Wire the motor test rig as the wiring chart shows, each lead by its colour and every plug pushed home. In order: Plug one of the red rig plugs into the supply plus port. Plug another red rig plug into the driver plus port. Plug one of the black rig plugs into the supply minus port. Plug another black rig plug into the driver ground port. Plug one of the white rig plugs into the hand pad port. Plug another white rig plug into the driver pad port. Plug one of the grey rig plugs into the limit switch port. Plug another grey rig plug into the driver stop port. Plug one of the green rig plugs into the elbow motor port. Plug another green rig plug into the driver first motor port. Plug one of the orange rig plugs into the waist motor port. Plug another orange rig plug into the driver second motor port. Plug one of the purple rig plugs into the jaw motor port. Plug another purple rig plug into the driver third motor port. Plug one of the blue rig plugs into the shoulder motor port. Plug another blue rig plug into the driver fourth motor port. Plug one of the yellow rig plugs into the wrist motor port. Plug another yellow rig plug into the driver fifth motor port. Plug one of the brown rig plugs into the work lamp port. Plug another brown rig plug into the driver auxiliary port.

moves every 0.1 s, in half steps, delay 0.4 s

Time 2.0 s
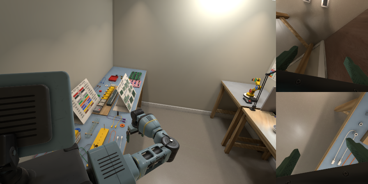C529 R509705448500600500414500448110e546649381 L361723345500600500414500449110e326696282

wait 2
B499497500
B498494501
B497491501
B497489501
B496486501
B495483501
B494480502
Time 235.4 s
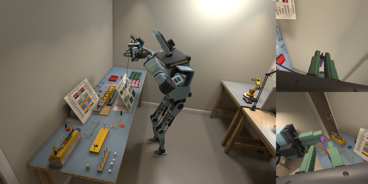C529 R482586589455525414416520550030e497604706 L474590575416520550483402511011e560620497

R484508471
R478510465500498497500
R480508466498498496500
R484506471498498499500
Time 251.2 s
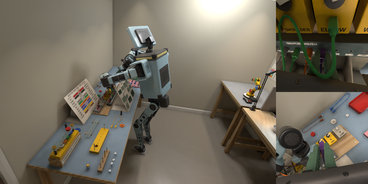C529 R449675674439574529555513582011e496626733 L445730646549584476544500590019e432663586

L489484505
R499502502498502499500 L483470510
R495506504495504497500 L475454514e489472512
R490514508490510493500 L466438517e487462515
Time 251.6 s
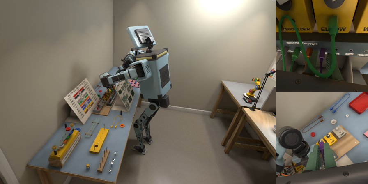C529 R449675673439574529555513582011e496626733 L445729646548584476543500590021e432662586

R486522512485514487500 L459426520499500502500
R477530518477520481500 L455422515500498503500
R472538522470526476500 L455426505500492503500
R470542525467530474500 L458438487498482503500
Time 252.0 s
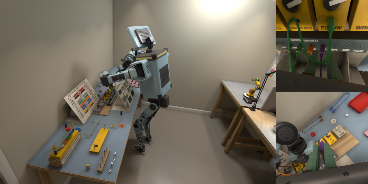C529 R449676674441576528557514581011e497627733 L441721648548584476543500590021e430657588

R469542527467530474500 L463450469497476505500
R466542527466530476500 L469466451495468504500
R466542527466532476500 L473476442495462504500e499480428
R469546527467532474500 L475482441495462504500
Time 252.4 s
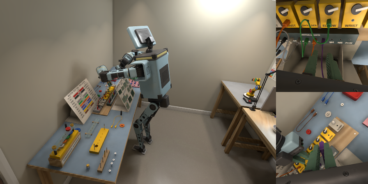C529 R444683678458588522572518566011e499635736 L431705650548585479539501592021e428649588

R469550523467530474500 L476484447497466505500
R474560516467530474500 L480488459497474505500
R479570512468530475500 L486492471496482502500
R484580506473524479500 L493496485
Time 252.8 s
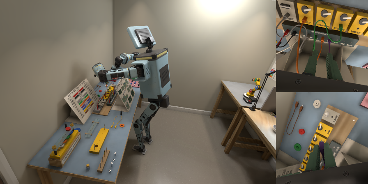C529 R437692684479598505589516543011e500644737 L424698640549586488515506599021e428645574

R490584500479518485500e501540474 L499498494500498500500
R496576495487512491500
R499562492493506495500
R500544490498502499500 L500502500
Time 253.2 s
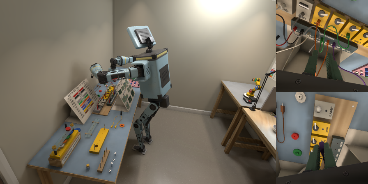C529 R431706688498599484598505519011e500653732 L421696632548588494498508600021e429643566

R499526492
R501510496
hold
hold
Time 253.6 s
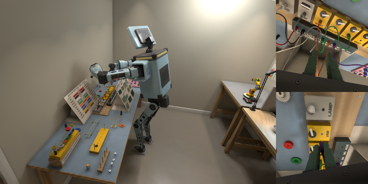C529 R431721686503597475599500511011e500660727 L421695631548588494498508600021e429643566

hold
R500502503498500499500
R503506507
R503512510498500499500
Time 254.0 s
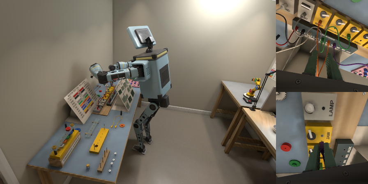C529 R431724685502597475599500511011e500660727 L421695631548588494498508600021e429643566

R503514510
R501516506
R500518503
R501520498
R500522500
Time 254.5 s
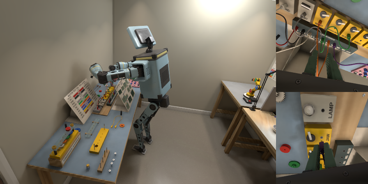C529 R431725687503597474599500511011e501661727 L421695631548588494498508600021e429643566

R500524500
R500524500
R500520500
hold
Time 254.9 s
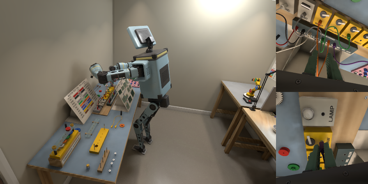C529 R431728687503597474599500511011e501662726 L421695631548588494498508600021e429643566

hold
R500508500500500500500
R500500500500500500510
R500498500
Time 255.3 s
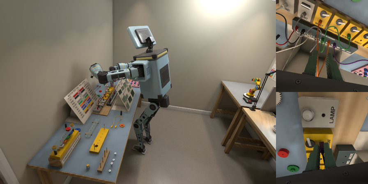C529 R431729687503596474599500511011e501663726 L421696631548588494498508600021e429643566

hold
hold
R500498500 L500500500500498500509
R499492502
R499482504
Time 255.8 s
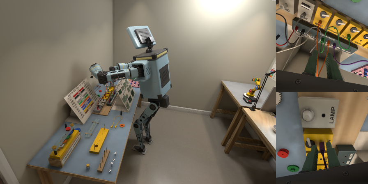C529 R431729687503596473599500511021e501663726 L420696631548588494498508600021e429643566

R500466510
R500452514
R497434518
R498420520e499458529 L501500498
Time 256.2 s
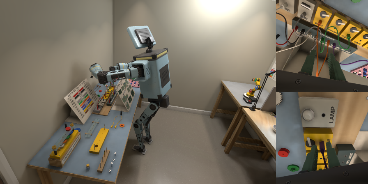C529 R431728687503596474599500511021e501662727 L420695631548588495497508600030e429643566

R502414528500502500500e500454534 L503494500500502503500
R506416536503504500500e508458537 L504484501502504504500
R515430552504508501500e518468547 L509466501507506507500
R525448569508514503500e532476559 L514446500511508512500
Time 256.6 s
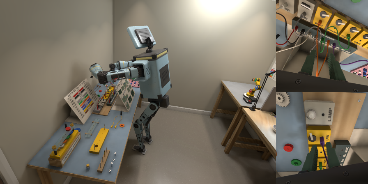C529 R431716691503596474599500511021e501656732 L421695631548588495497508600030e429643566

R538470585512520504500e548484571 L519428501516512516500
R545486596514522505500 L523418502516514519500
R549494601514524505500 L526418501518516520500
R549494601514524505500 L528418502519516521500
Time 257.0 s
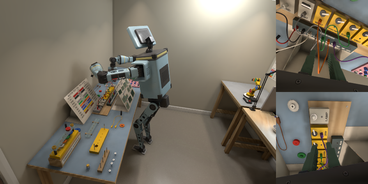C529 R433699700501597476600501507021e505649743 L422690631544590496500504600030e430640562

R545496593515522503500 L523428502519514518500e510468473
R540498579513520502500 L520440502516512516500e508470479
R529498560510514502500 L514456500512510511500
R520500538506508502500 L510474500507506507500
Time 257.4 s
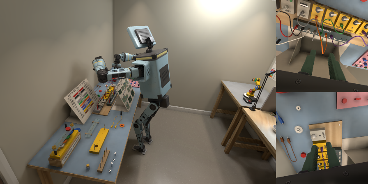C529 R443696721493599487599505490021e519647758 L427673632530595504511492599030e431634555

R509498519 L504486501
hold
hold
hold
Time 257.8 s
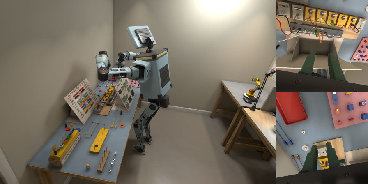C529 R450695736490599497597509478021e528646765 L431661632520597513520483596030e433629552

L500500500
R500500500500502500500
B501499505
B505498517
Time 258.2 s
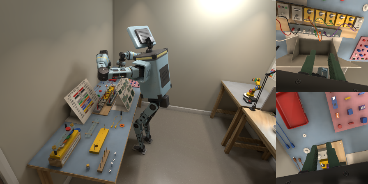C529 R451695738490599497597509477021e529646765 L431660632519597513521483596030e433629552

B510496534
B515495550
B518494561
B518493564
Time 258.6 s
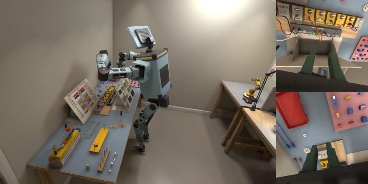C529 R449695736490599497597510478021e525646766 L431660630519597513519483597030e434629550

B517493560
B514494551
B510496536
B505498518
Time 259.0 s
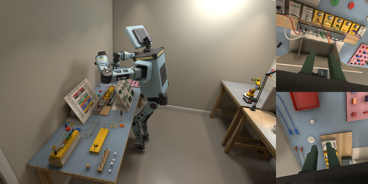C529 R428695724491599495599509495021e499646765 L428660616516597516502483598030e445629538

hold
hold
hold
hold
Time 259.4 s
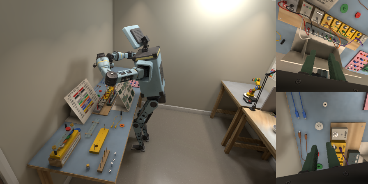C529 R415695713491599494599509506021e481646763 L428660607514597518491483598030e454629531

hold
R490512508500502500509
R480528515502502501500
R466550525503504502500
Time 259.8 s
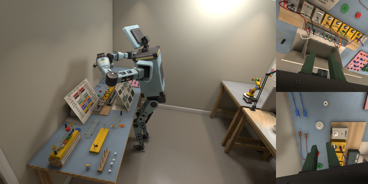C529 R416695714491599494599509506021e482646763 L428660607514597518492483598030e453629531

R451566534503506502500
R441582542505508503500
R440590543505508503500
R449588535504506505500
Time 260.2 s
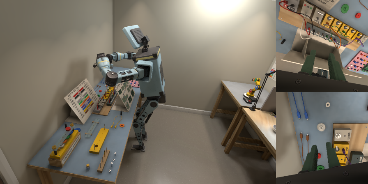C529 R412701717490599495599510504022e481648761 L428660607514597518491483598030e453629531

R461582524502506504500
R476564510
R489544502
R496522499
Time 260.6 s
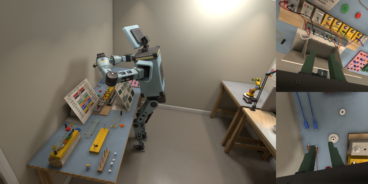C529 R400719725489599499599511499030e477655753 L428660607514597518491483598030e453629531

R500508500502500501500
hold
hold
R498510503500500500492
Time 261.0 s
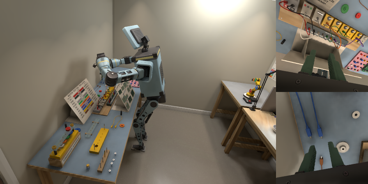C529 R396729726488599499599512498030e475659748 L428660607514597518491483598030e453629531

R495524504
R495540504502500501500
R494546505
R495544507
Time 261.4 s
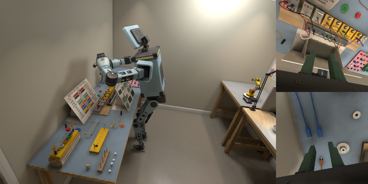C529 R396730727487599500599513498025e475660748 L428660607514597518491483598030e453629531

R493534503
R494524501
R498514499500498500478
R500506500
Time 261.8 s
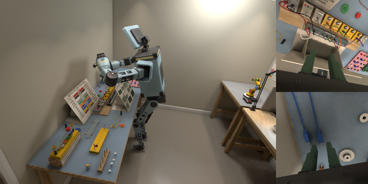C529 R395739728487599501599513498022e474663743 L428660607514597518491483598030e453629531

R500502500
hold
R500498500 L499500502
R502486501e503488517 L499496509500502503500
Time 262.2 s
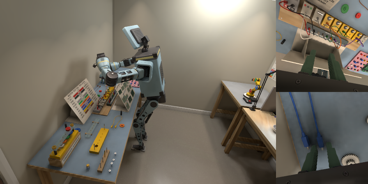C529 R394743728487599500599513499012e474665740 L428660607514597518491483598030e453629531

R504466501 L498488516503504507500
R509438501500502500500 L496478529506506512500
R512416501497504500500 L494472540507510515500
R511406505494514498500 L493468544507512517500
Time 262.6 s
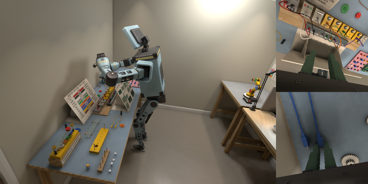C529 R395741728487599500599513499011e474664741 L428660607514597518492483598030e453629531

R509408509488526496500 L494466547507510517500
R505416513482542495500 L494468543508510516500
R503426517477554494500e509470526 L495470538508510516500
R501434520476562493500e510474524 L496472537508508516500
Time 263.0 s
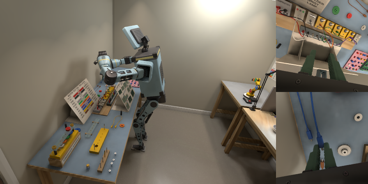C529 R397725728487599499599513494011e476657751 L427654615505597522501478597030e450627535

R499434522473564493500e510478524 L496474537507508515500
R499438522471564492500 L497474535507508515500
R497432522472566495500 L496470534507508515500
R498434520473566493500 L497472535507510515500
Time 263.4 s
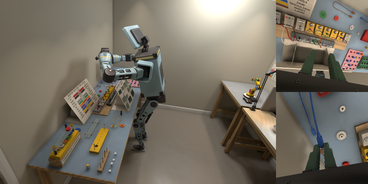C529 R397708732488599489590506456011e478651757 L426647624495596528510473596030e447624540

R497436522473566493500 L496474537507510515500
R495436524473566493500 L496474537507508515500e493484517
R495436524473566493500 L496472534507508515500
R495434524473566493500 L497470535507508515500
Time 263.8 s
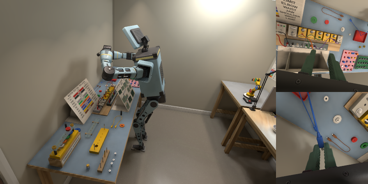C529 R397694736484596475558489419011e481648762 L425642631487593533520470593030e444622544

R497438522473564493500 L497474535508508513500
R494434525472566495500e522482528 L497472535507508515500
R494432525472566495500 L497472535507508515500
R496434527473564493500 L499472536507510515500
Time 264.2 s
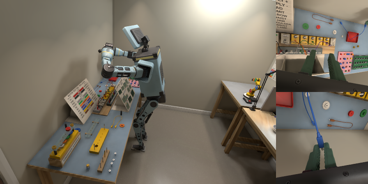C529 R396680741474591467512469406011e485645767 L425636639479590539529468590030e443619548

R495434528473564493500 L497470535507510515500
R494434525473564496500 L496470537507508515500
R497434522473562496500 L498470538508508516500
R503426507472552502500 L498464545509510519500
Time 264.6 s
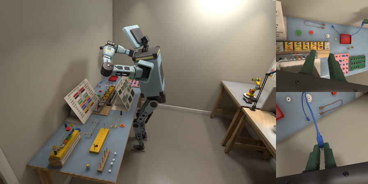C529 R395666747461585465467451419011e490641772 L424630647473585545538467586030e440617553

R510418490473540510500 L498458552509514521500
R520412468476522520500e536490525 L496450561512516525500e493478534
R527406451478510528500 L496442571514516529500
R531400439479504534500 L499438575515518530500
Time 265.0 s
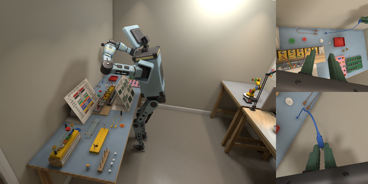C529 R395651751448579469436439453011e493638775 L423623655466579552548467581030e439615558

R533398435479500537500 L497436577515520530500
R534396434479498537500 L496436575517518532500
R534396434479498537500 L497436577516518533500
R534396434481500538500e513494506 L499434578516520533500
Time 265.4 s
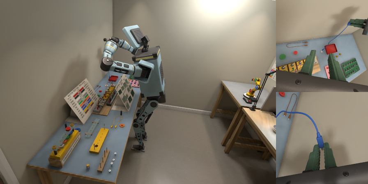C529 R400631742430561464446421471011e501637780 L423611670459566563564472571030e437610567

R536396435481500538500 L500436576514520532500
R535402439480500535500 L499440570515518530500
R531416446484498530500 L499448560514514525500
R522434459488498524500 L499460546511510520500
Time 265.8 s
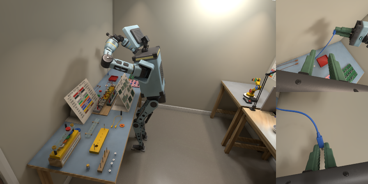C529 R407608727417534457470406484011e505637782 L422597687455548576579482558030e436607578

R516456474491500516500 L501474530508508513500
R508480489 L500488514
hold
R498500499
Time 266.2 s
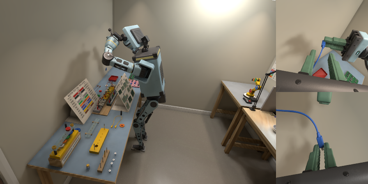C529 R414590716412510454491400495011e503636781 L422585700457532584587493548030e437605587

hold
hold
L500500500499500502500
hold
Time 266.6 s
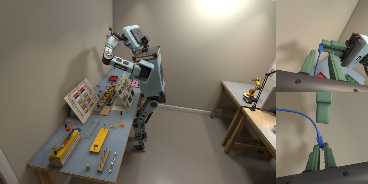C529 R415587714412506454495400497011e502636781 L422584702457529586588494546030e437605588

hold
hold
hold
hold
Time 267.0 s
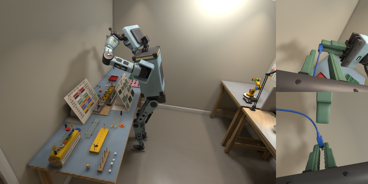C529 R415587714412506454495400497011e502636781 L422584702457530585589495546030e437605588

hold
hold
L495502507
L490506515499500502500
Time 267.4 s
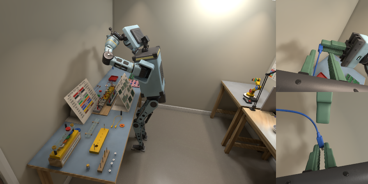C529 R415587714412506454495400497011e502636781 L422584702457530585589495546030e437605588

L484510526499498504500
L481512531499498504500
L482512529
L484508523499500502500
